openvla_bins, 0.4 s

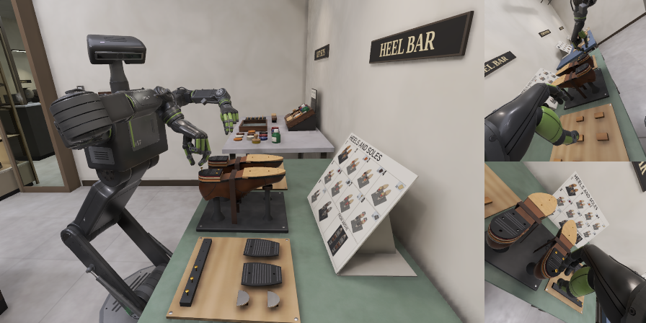R -146 0 829, 2 99 14, 99 -1 -10, 12, tips 15 34 124, 24 60 125, 6 61 126, -10 40 66, -21 39 60. L -67 -146 1226, 13 99 -1, -22 4 97, 67, tips 15 -6 124, 24 -88 126, 7 -87 126, -10 -41 66, -22 -39 59. Base. Camera 1285, -4 -95 -32

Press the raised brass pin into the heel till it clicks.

129 138 131 128 128 128 31 128 128 128 128 128 128 128 128 128 128 128 128 128 128 128 128 128 128 128 128 128 177 128 128 128 128 128 128 128 128 128 128 128 128 128 128 128 128 128 128
